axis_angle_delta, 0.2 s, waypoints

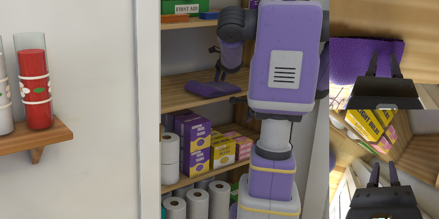R 361 82 787, 59 25 -77, 78 9 62, 21. L 474 221 922, 22 26 -94, 68 -73 -4, 28. Camera -1143 120 1357, 92 20 -34, 22 -98 0

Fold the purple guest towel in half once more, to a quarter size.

right position: 0.0 0.0 0.0; rotation: -0.57 0.65 0.50 0.3
left position: -0.1 0.0 -1.0; rotation: 0.07 0.01 1.00 0.3; gripper: 5.1
